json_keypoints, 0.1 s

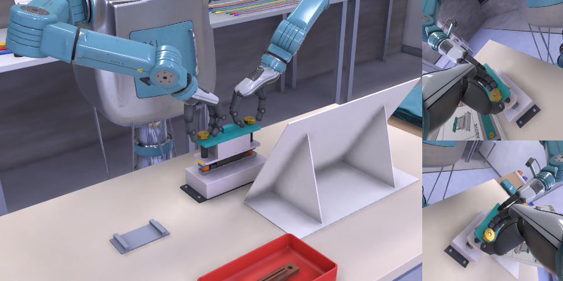R 421 -71 159, 0 -1 -100, -8 100 -1, 39, tips 15 20 125, 24 74 125, 7 74 125. L 419 70 158, 0 1 -100, 10 100 1, 39, tips 15 -20 124, 24 -74 126, 6 -74 125. Base. Camera 1405 -694 713, -75 49 -44, 56 83 -3
{"right": {"points": [420.8, -70.4, 279.3, 423.7, -100.5, 159.5, 419.0, -41.6, 159.1], "thumb": [15.3, 19.6, 124.6], "index": [23.7, 73.6, 125.2], "middle": [7.0, 73.9, 125.3]}, "left": {"points": [419.2, 68.7, 278.2, 422.0, 99.4, 158.5, 416.3, 40.5, 157.9], "thumb": [15.0, -19.7, 124.1], "index": [23.9, -73.7, 125.5], "middle": [5.9, -74.1, 125.1]}, "base": [0.0, 0.0, 0.000]}

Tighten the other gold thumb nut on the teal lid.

{"right": {"points": [420.5, -70.0, 280.6, 431.6, -97.5, 160.5, 409.3, -42.1, 160.7], "thumb": [15.2, 19.7, 124.6], "index": [24.1, 73.2, 125.1], "middle": [6.9, 74.0, 125.2]}, "left": {"points": [419.5, 69.2, 278.9, 413.7, 99.3, 159.1, 425.2, 40.8, 158.7], "thumb": [15.1, -19.2, 124.1], "index": [23.9, -73.8, 125.5]}}
